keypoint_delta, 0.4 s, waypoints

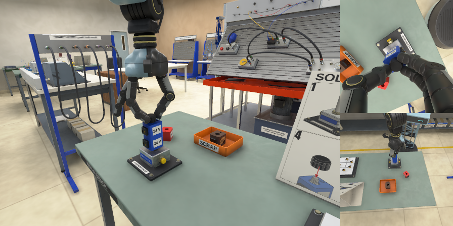R -64 170 506, 0 100 0, -100 0 -9, 17, tips 0 -22 175, 30 10 177, 0 18 177, -30 99 175. Camera 1135, -1 33 95, 100 4 0

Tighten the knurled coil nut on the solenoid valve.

R506500497483500486518501514t500529486i500479489m500476489r500499500
